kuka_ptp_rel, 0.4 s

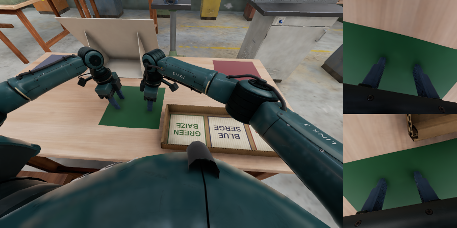R joints 76 -15 -83 50 -102 81 148, 476 171 15, -2 17 -98, -99 -11 0, 52. L joints 56 60 -59 97 80 -88 -52, 462 316 14, 2 -14 -99, 99 10 0, 52. Torso joints 362. Base. Head 10 52. Camera 102 13 443, 61 11 -79, 17 -98 0

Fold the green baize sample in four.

R: PTP_REL {A1 -0.02, A2 -0.09, A3 0.15, A4 -0.40, A5 0.29, A6 0.15, A7 -0.35}
R: GRIP(49.2)
L: PTP_REL {A1 0.06, A2 -0.03, A3 0.02, A4 0.02, A5 0.00, A6 -0.12, A7 0.04}
L: GRIP(49.3)
